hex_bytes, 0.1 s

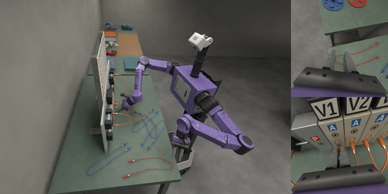R -154 872 865, -74 67 -10, -14 0 99, 9. L 243 790 439, -14 85 -51, -97 0 26, 28. Base. Camera 954, 5 64 77, 100 -8 0

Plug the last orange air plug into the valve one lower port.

82180882B800800800FEA800800800800800800B3D800800800
